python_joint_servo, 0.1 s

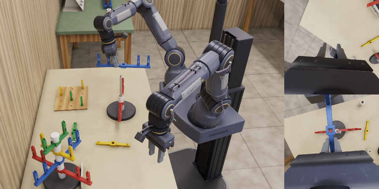R joints 30 26 56 89 -27 96 -126, 404 -193 282, -24 10 -97, 39 92 0, 15. L joints 1 22 -26 72 -9 80 -6, 467 438 272, 0 0 -100, 31 -95 0, 34. Torso joints 505. Base. Camera 818 1098 1071, -32 -74 -59, -92 38 3
right.servo_j([0.529, 0.455, 0.983, 1.553, -0.477, 1.669, -2.202])
right.gripper.move(0.015)
left.servo_j([0.024, 0.379, -0.455, 1.253, -0.154, 1.393, -0.104])
left.gripper.move(0.034)
torso.move(0.505)
base.move(0.000, 0.000, 0.000)

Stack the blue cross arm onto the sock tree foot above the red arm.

right.servo_j([0.463, 0.522, 0.959, 1.524, -0.512, 1.655, -2.157])
right.gripper.move(0.000)
